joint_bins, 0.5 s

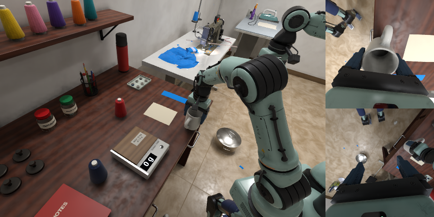R joints -39 21 12 76 -23 94 50, 295 40 327, 0 0 -100, 0 100 0, 94. L joints 6 15 3 108 -26 51 -38, 349 251 87, 0 -1 -100, 76 65 0, 81. Torso joints 292. Camera -158 594 662, 69 -24 -68, -24 -97 9

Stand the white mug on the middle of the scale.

128 128 128 128 128 128 128 255 138 108 124 116 140 153 105 200 128
